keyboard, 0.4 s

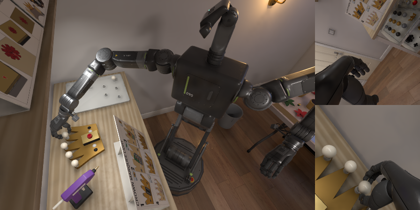R -498 835 477, 0 100 0, -74 0 -67, 30, tips 15 23 124, 24 69 125, 6 67 126, -10 40 66, -21 39 60. L 566 734 258, 4 89 -45, 94 11 32, 60, tips 15 -9 124, 21 -84 125, 4 -84 125, -12 -85 122, -27 -84 111. Base. Camera 896, 4 75 66, 100 -5 0

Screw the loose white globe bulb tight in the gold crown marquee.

R> f1 e13 x17 thumb 0 8 -2 index -1 -7 -1 middle 0 -3 -1 ring 0 0 -2 little 0 -1 -1
